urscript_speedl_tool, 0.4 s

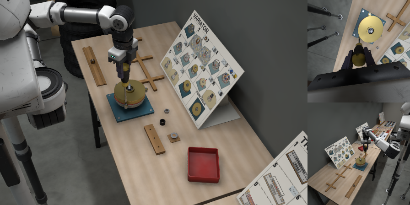R -84 900 1022, -1 100 0, 54 1 84, 31. Base. Camera 1982, 2 72 70, 100 -3 0

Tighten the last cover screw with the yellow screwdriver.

speedl(in_tool([0.000, 0.005, 0.000, 0.00, 0.00, 2.17]), a=5)
rq_move(255)
set_base([0.000, 0.000, 0.000])
